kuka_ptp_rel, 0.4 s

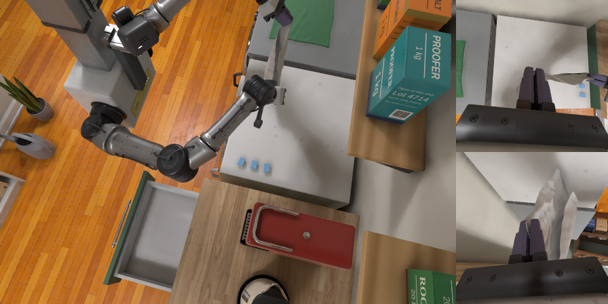R joints 110 18 -86 74 101 -70 -31, 634 12 1139, 36 45 -82, -93 9 -36, 2. L joints 122 42 -84 89 82 -82 -136, 605 226 1275, 74 -10 -67, -11 -99 3, 2. Torso joints 369. Base. Camera 598 -535 2036, -8 32 -94, 97 24 0

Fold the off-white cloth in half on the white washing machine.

R: PTP_REL {A1 9.62, A2 -5.53, A3 -6.64, A4 -8.74, A5 -8.20, A6 -8.64, A7 -4.68}
R: GRIP(1.3)
L: PTP_REL {A1 -6.40, A2 4.45, A3 -0.11, A4 5.41, A5 -10.99, A6 14.53, A7 0.26}
L: GRIP(0.4)
SET_torso({t1 1.4})
